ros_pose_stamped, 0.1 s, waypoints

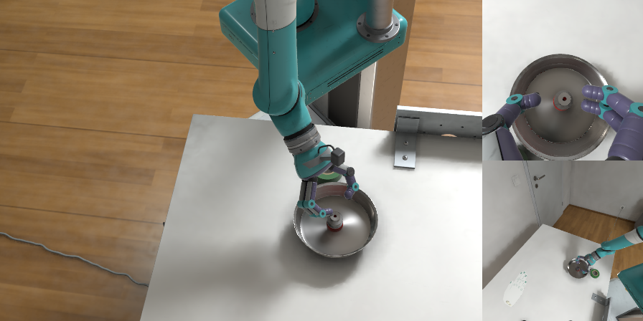R 285 458 73, 1 73 -69, 98 13 16, 43, tips 0 -31 110, 10 26 109, -10 26 109. Camera 692 915 1181, -25 -49 -84, -81 57 -9
pose: {position: {x: 0.2852, y: 0.4579, z: 0.0728}, orientation: {x: -0.581, y: -0.711, z: -0.310, w: 0.246}}
gripper: {position: 0.0427}
thumb: {thumb_x: 0.0000, thumb_y: -0.0307, thumb_z: 0.1099}
index: {index_x: 0.0097, index_y: 0.0264, index_z: 0.1086}
middle: {middle_x: -0.0097, middle_y: 0.0265, middle_z: 0.1089}

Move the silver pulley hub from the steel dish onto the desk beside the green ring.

pose: {position: {x: 0.2892, y: 0.4651, z: 0.0730}, orientation: {x: -0.580, y: -0.710, z: -0.314, w: 0.246}}
gripper: {position: 0.0416}
thumb: {thumb_x: 0.0000, thumb_y: -0.0319, thumb_z: 0.1098}
index: {index_x: 0.0097, index_y: 0.0263, index_z: 0.1083}
middle: {middle_x: -0.0097, middle_y: 0.0268, middle_z: 0.1091}
